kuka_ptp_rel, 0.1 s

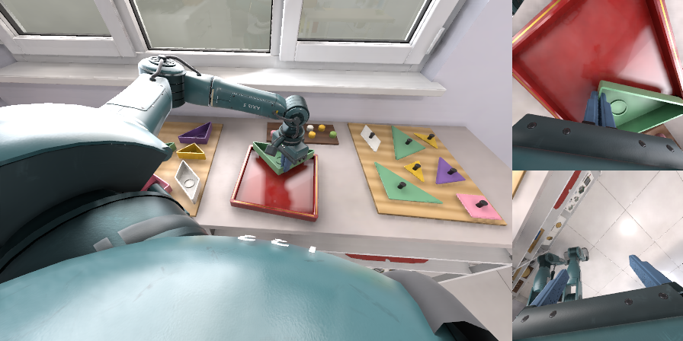R joints 48 91 -18 125 -71 114 -142, 287 -385 310, 0 0 -100, 0 -100 0, 110. L joints 82 49 -99 99 -98 76 34, 463 237 58, 0 0 -100, 29 96 0, 2. Torso joints 342. Base. Head 40 50. Camera 88 49 525, 49 41 -77, 64 -77 0

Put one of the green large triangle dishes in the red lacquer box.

R: PTP_REL {A1 -0.01, A2 0.05, A3 -0.02, A4 0.00, A5 0.01, A6 -0.05, A7 -0.03}
L: PTP_REL {A1 -0.29, A2 -0.20, A3 -0.05, A4 -0.40, A5 -0.16, A6 -0.27, A7 -0.14}
L: GRIP(0.0)
